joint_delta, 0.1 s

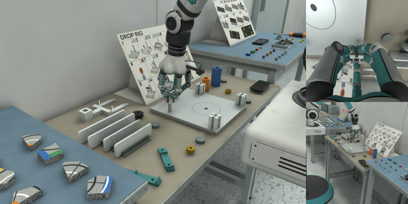R joints 11 23 120 -3 31 -44, 528 -95 95, 11 -5 -99, 81 58 6, 25, tips 0 -16 145, 15 -5 145, 11 16 146, -15 20 146, -19 -6 146. Torso joints 626. Base. Camera 36 642 471, 56 -71 -42, -79 -62 0

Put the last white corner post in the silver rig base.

R500504500500496501485t498509495i494512495m483482484r516475482l519515486 B500500500
